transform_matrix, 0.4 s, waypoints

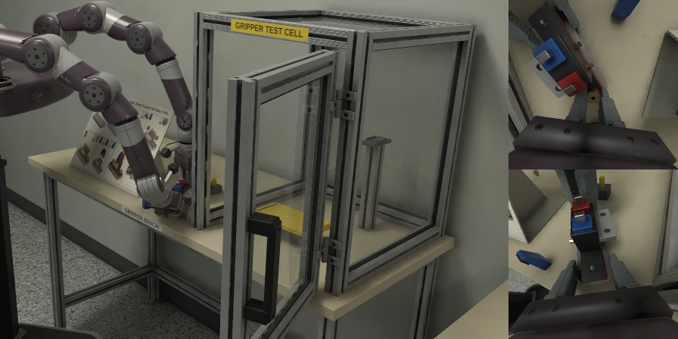R 499 7 20, 6 79 -61, 100 -8 0, 58. L 508 123 47, -1 -1 -100, -69 73 0, 24. Base. Camera 965 -1600 711, -13 94 -32, 99 16 4
right matrix: 0.052 0.997 0.060 0.499 0.612 -0.079 0.787 0.007 0.789 -0.004 -0.614 0.020; gripper: 0.058
left matrix: -0.725 -0.688 -0.010 0.508 -0.688 0.725 -0.006 0.123 0.011 0.002 -1.000 0.047; gripper: 0.024
base: 0.000 0.000 0.000

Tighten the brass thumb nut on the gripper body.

right matrix: 0.055 0.997 0.061 0.499 0.612 -0.082 0.786 0.007 0.789 -0.006 -0.615 0.020; gripper: 0.040
left matrix: -0.993 0.116 -0.017 0.508 0.116 0.993 0.005 0.123 0.018 0.003 -1.000 0.047; gripper: 0.000
